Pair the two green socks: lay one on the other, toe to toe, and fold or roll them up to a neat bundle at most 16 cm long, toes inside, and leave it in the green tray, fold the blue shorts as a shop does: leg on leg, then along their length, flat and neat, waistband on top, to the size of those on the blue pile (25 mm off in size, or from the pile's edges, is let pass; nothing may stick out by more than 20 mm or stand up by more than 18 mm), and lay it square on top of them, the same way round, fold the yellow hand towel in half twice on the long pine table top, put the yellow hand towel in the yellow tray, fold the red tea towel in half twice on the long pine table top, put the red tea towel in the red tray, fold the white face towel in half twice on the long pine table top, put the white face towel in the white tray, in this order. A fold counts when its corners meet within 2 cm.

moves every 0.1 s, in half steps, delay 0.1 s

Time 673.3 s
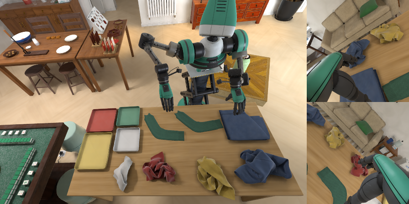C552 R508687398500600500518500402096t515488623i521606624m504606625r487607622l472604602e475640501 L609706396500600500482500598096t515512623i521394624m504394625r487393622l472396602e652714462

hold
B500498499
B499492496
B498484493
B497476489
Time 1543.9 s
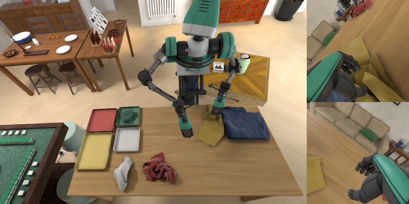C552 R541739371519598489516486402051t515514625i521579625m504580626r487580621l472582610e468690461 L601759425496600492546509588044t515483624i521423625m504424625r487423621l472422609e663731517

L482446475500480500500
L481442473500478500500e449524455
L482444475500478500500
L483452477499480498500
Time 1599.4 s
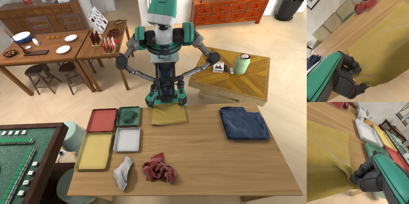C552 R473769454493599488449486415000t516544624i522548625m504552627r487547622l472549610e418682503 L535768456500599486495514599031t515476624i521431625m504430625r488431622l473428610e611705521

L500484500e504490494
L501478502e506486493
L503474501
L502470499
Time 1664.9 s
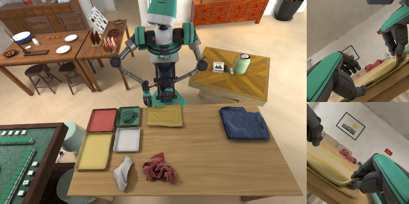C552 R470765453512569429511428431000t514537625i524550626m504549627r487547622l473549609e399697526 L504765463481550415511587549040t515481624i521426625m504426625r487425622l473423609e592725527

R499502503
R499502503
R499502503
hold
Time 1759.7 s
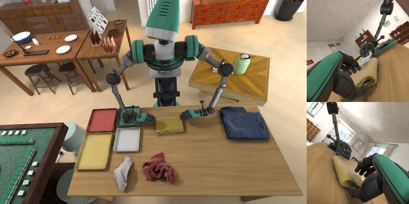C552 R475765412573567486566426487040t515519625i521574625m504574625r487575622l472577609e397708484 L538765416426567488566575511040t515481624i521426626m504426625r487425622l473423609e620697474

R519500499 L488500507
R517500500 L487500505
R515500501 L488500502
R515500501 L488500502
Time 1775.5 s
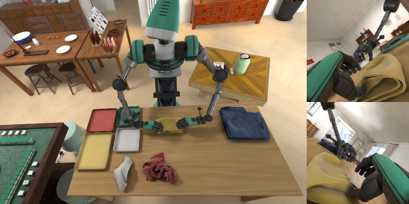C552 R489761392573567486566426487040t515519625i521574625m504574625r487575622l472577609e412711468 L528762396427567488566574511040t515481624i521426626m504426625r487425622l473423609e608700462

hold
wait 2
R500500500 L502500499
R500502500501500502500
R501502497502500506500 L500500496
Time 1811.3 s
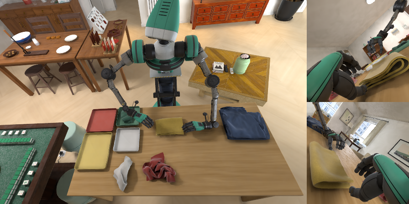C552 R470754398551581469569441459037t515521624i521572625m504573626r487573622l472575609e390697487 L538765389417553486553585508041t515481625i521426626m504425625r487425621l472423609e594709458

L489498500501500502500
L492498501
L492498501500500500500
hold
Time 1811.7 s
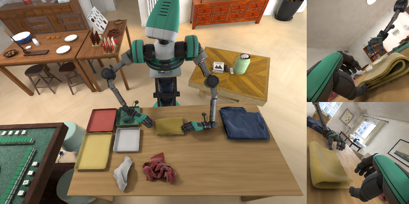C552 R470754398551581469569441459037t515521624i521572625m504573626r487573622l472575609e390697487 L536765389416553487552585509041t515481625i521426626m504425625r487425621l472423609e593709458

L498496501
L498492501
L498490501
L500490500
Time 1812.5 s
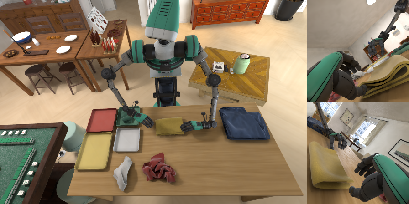C552 R470754398551581469569441459037t515521624i521572625m504573626r487573622l472575609e390697487 L535762389416552486552585508041t515481625i521426626m504425625r487425621l472423609e596708458

L496494501500500504500
L498496501
L498498501
hold
hold
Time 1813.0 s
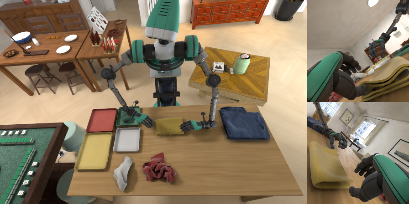C552 R470754398551581469569441459037t515521624i521572625m504573626r487573622l472575609e390697487 L534761389415550486550586508041t515481625i521426626m504425625r487425621l472423609e596708459

L500498500501500502500
hold
L500498500
L500498500498500501500
L501496502499500503500
L501494502
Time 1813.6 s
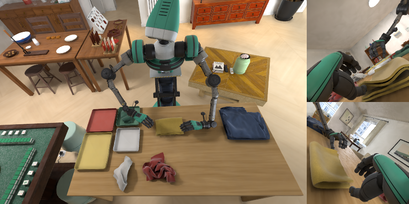C552 R470754398551581469569441459037t515521624i521572625m504573626r487573622l472575609e390697487 L534761389414550486549587508041t515481625i521426626m504425625r487425621l472423609e596708459

L500494500499500503500
L502494499499500503500
hold
L501496502501500502500
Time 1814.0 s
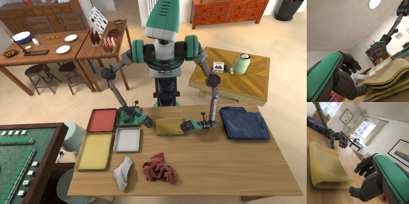C552 R470754398551581469569441459037t515521624i521572625m504573626r487573622l472575609e390697487 L534760389413548486547588507041t515481625i521426626m504425625r487425621l472423609e596708459

L500496500
hold
hold
L500498500
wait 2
L500500500499500503500
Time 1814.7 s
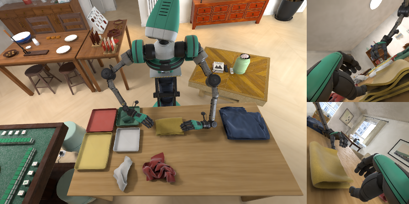C552 R470754398551581469569441459037t515521624i521572625m504573626r487573622l472575609e390697487 L534759389413547486547588508041t515481625i521426626m504425625r487425621l472423609e596708459

L498502501
L496504500499500503500
L494504496500500504500
L493504494
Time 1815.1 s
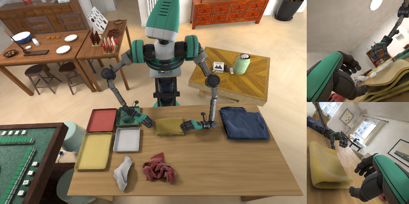C552 R470754398551581469569441459037t515521624i521572625m504573626r487573622l472575609e390697487 L534759389412546486545589507041t515481625i521426626m504425625r487425621l472423609e594709459

L492502495
L493500494
L493500494
L496500495
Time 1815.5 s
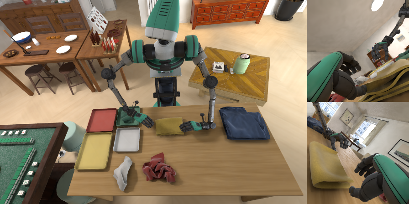C552 R470754398551581469569441459037t515521624i521572625m504573626r487573622l472575609e390697487 L533760388411544486544590507041t515481625i521426626m504425625r487425621l472423609e590710457

L497500497
hold
hold
L500500500
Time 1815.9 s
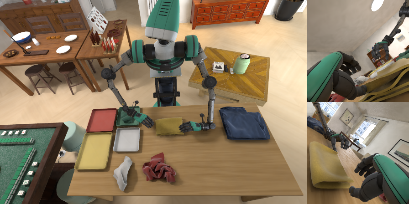C552 R470754398551581469569441459037t515521624i521572625m504573626r487573622l472575609e390697487 L532760387411544486544590507041t515481625i521426626m504425625r487425621l472423609e589711457

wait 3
L498498501500500496500
L496498500502500489500
L494498500504500482500
L492498501504500475500
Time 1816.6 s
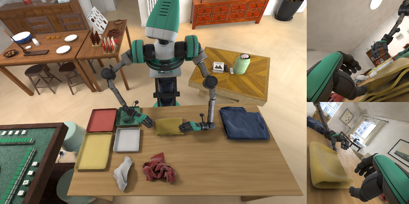C552 R470754398551581469569441459037t515521624i521572625m504573626r487573622l472575609e390697487 L531760387413548486547588508041t515481625i521426626m504425625r487425621l472423609e591709457

L493498503504500471500
L492498501504500471500
L490498502506500470500
L490500502506500470500
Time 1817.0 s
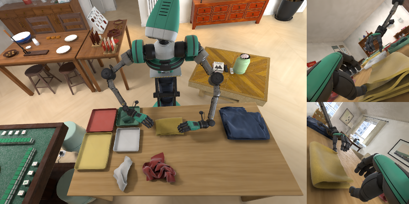C552 R470754398551581469569441459037t515521624i521572625m504573626r487573622l472575609e390697487 L530761387424564488564577510040t515481625i521426626m504425625r487425621l472423609e600702457

L493500503506500470500
L493500503503500469500
L490500502503500469500
L490502502506500470500
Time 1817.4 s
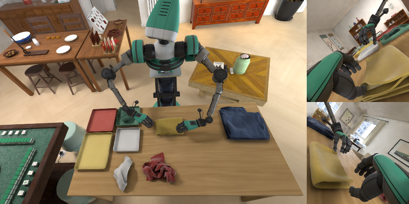C552 R470754398551581469569441459037t515521624i521572625m504573626r487573622l472575609e390697487 L528762388441580490579560513040t515481625i521426626m504425625r487425621l472423609e605694456

L491502503507500472500
L493502503504500475500
L496504500502500478500e489462481
L497502499503500484500
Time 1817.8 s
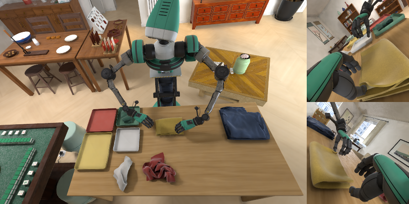C552 R470754398551581469569441459037t515521624i521572625m504573626r487573622l472575609e390697487 L527763388459591493590542515040t515481625i521426626m504425625r487425621l472423609e605686453

L498500501501500491500
hold
L500500500
hold
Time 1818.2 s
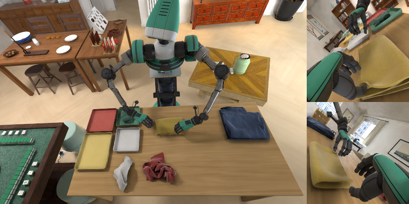C552 R470754398551581469569441459037t515521624i521572625m504573626r487573622l472575609e390697487 L527764388466594494593535515040t515481625i521426626m504425625r487425621l472423609e603681451

hold
Lt500496500i500503500m500503500r500503500l500503500
L500500500501500497500t500494500i500506500m500505500r500505500l500505500
L503500501t500494500m500505500l500505500
L504502500t500495500i500506500m500505500r500505500l500505500
L505502502501500497500t500495500i500506500m500505500r500505500l500505500
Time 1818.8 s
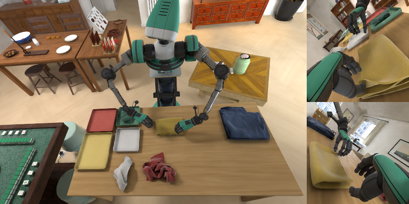C552 R470754398551581469569441459037t515521624i521572625m504573626r487573622l472575609e390697487 L527764388467594495593534515030t515475625i521431626m504430625r487430621l472428609e603681451

L505502502t500495500i500506500m500505500r500505500l500505500
L504502500501500497500t500495500i500506500m500505500r500505500l500505500
L506502500500500496500t499495500i500506500m500505500r500505500l500505500
L506502500t499495500i500506500m500505500r500505500l500505500
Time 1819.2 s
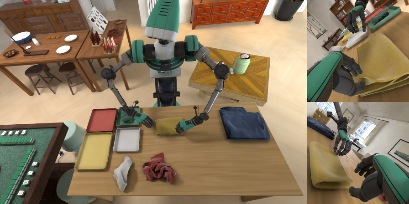C552 R470754398551581469569441459037t515521624i521572625m504573626r487573622l472575609e390697487 L529765389469595495594532516018t516470625i521438626m504436625r487436621l472434609e603681451

L505502502499500498500t500495500i500506500m500505500r500505500l500505500
L505504502501500497500t500495500i500506500m500505500r500505500l500505500
L507502502500500496500t500495500i500506500m500505500r500505500l500505500
L505502502t500495500i500507500m500505500r500505500l500505500
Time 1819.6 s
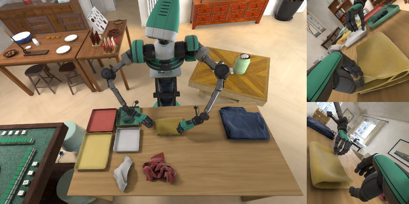C552 R470754398551581469569441459037t515521624i521572625m504573626r487573622l472575609e390697487 L530765389471596496594529516006t515464625i521445626m504442625r487442622l472440609e603680451

L504502500t500494500i500507499m500505500r500505500l500505500
L503502501501502497500t500493500i500507498m500506500r500505500l501506500
Lt500491499m500506499r500505500l501506500
Lt500496499m500507499r500505500l501506500
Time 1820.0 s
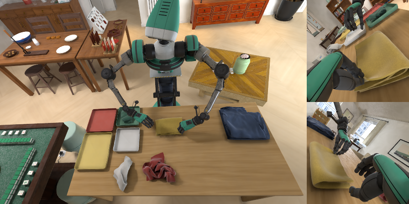C552 R470754398551581469569441459037t515521624i521572625m504573626r487573622l472575609e390697487 L531766389473596496595528515000t515462626i522449626m504446627r487448622l472447609e603679450

L502500499t500490497i499505498m500504498r500504500
Lt501483494i498508497m500505497
Lt502475491i498511495m501506496
Lt502475491
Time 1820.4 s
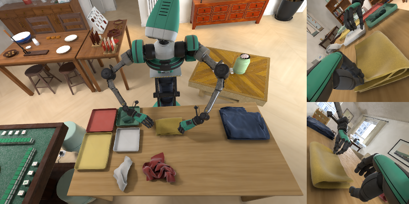C552 R470754398551581469569441459037t515521624i521572625m504573626r487573622l472575609e390697487 L531766389473596496595527515000t515461626i521451625m503448626r487453622l473451609e603679450

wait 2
L498500501t502480493i499508497l500499500
L496498501t501489496i499501499m500501498r500495501l499495501
L494498500t501506499i500489501m500491499r500489500l498485501
L494498500499500498500t500517499i500481502m500484500r499480500l499479500
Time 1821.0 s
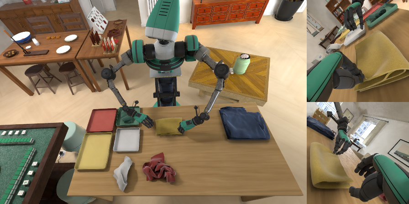C552 R470754398551581469569441459037t515521624i521572625m504573626r487573622l472575609e390697487 L531766389473596496595527515000t515457625i522453625m504447626r487452622l473450610e603679450

L492498501t500520499i500478500m500485499r500484500
L491496499500500496500m500490500r501491499l501491499
L491498499t500506500i499493499r501494500l501496499
L492498501i500499500m500499500
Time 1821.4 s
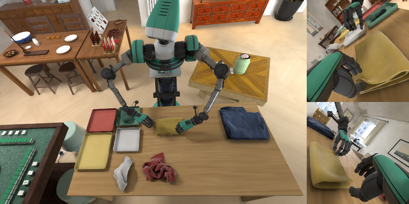C552 R470754398551581469569441459037t515521624i521572625m504573626r487573622l472575609e390697487 L529765389475597496595526515029t515475624i521432625m504431625r487434622l472430610e602678449

L496498501
L498498501499500498500
hold
hold
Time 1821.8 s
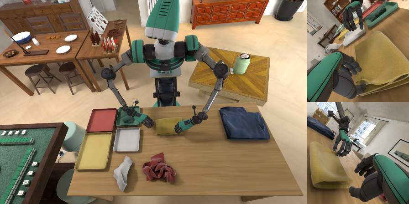C552 R470754398551581469569441459037t515521624i521572625m504573626r487573622l472575609e390697487 L528765389476597496596525515031t515476624i521431625m504430625r488430622l472428609e601677449

hold
L500500500
L500502500501500497500
L498504501502500495500
L496504501502500493500
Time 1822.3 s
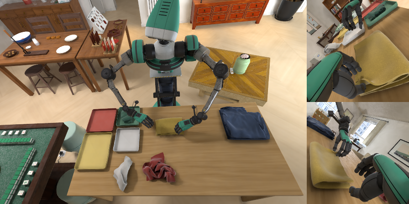C552 R470754398551581469569441459037t515521624i521572625m504573626r487573622l472575609e390697487 L528766389477597497596523515030t515476624i521431625m504430625r488430622l472428609e601677449

L494504502500500494500
L496506501500500494500
L498504501500500496500
L499502503501500497500
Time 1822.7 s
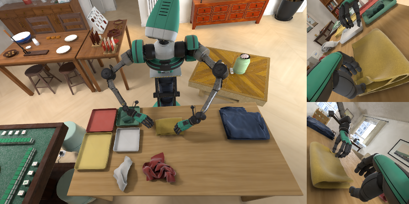C552 R470754398551581469569441459037t515521624i521572625m504573626r487573622l472575609e390697487 L528767389482598497597518515030t515476624i521431625m504430625r488430622l472428609e599675447

hold
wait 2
L500500500t500495500i500505500m500504500r500506500l500505500
hold
L503500501t500495500i500506500m500504500r500506500l500505500
